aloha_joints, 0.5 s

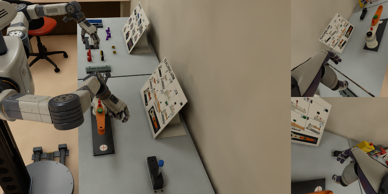R joints 113 37 -118 119 65 -83 114, 524 -163 228, -1 0 -100, 87 -49 -1, 46, tips 15 16 124, 24 78 125, 7 77 125, -10 40 66, -22 39 59. L joints 88 98 -76 116 107 -66 -18, 421 410 305, 0 0 -100, -82 58 0, 65, tips 15 -7 125, 24 -87 126, 7 -87 126, -10 -41 66, -22 -39 60. Torso joints 730. Base. Camera 430 -1038 1119, 18 73 -65, 98 -20 6
[1.539, 1.714, -1.322, 2.029, 1.863, -1.144, -0.310, 0.67, 0.015, -0.007, 0.125, 0.024, -0.087, 0.126, 0.007, -0.087, 0.126, -0.010, -0.041, 0.066, -0.022, -0.039, 0.060, 1.967, 0.637, -2.055, 2.073, 1.130, -1.441, 1.997, 0.48, 0.015, 0.016, 0.124, 0.024, 0.078, 0.125, 0.007, 0.077, 0.125, -0.010, 0.040, 0.066, -0.022, 0.039, 0.059, 0.730, 0.000, 0.000, 0.000]

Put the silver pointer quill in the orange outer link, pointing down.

[1.539, 1.712, -1.322, 2.028, 1.862, -1.144, -0.310, 0.67, 0.015, -0.007, 0.125, 0.024, -0.087, 0.126, 0.007, -0.087, 0.125, -0.010, -0.041, 0.065, -0.021, -0.039, 0.059, 1.998, 0.920, -2.129, 1.957, 1.073, -1.052, 1.356, 0.48, 0.015, 0.016, 0.124, 0.024, 0.078, 0.125, 0.006, 0.077, 0.125, -0.010, 0.040, 0.066, -0.021, 0.039, 0.059, 0.731, 0.000, 0.000, 0.000]
